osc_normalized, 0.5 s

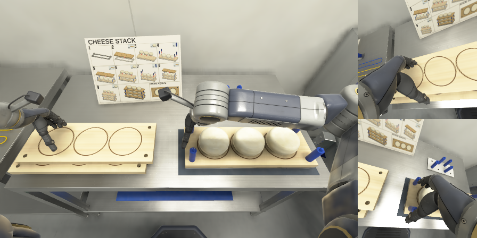R 425 -31 170, -16 23 -96, 94 -26 -22, 96, tips 15 -12 123, 21 106 124, 4 106 125, -13 107 121, -28 103 103. L 421 400 158, -16 -23 -96, -93 -28 22, 96, tips 15 12 123, 21 -106 124, 4 -106 125, -12 -107 121, -28 -105 102. Base. Head 0 52. Camera 109 1 638, 62 0 -78, 0 -100 0

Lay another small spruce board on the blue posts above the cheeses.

[0.065, 0.265, 0.000, 0.027, 0.123, -0.548, -1.00, 0.000, 0.000, 0.000, 0.000, 0.000, 0.000, 0.000, 0.000, 0.000, 0.000, 0.000, 0.000, 0.000, 0.000, 0.000, 0.065, 0.243, 0.009, -0.030, 0.118, 0.535, -1.00, 0.000, 0.000, 0.000, 0.000, 0.000, 0.000, 0.000, 0.000, 0.000, 0.000, 0.000, 0.000, 0.000, 0.000, 0.000, 0.000, 0.000, 0.000, 0.000, 0.000]
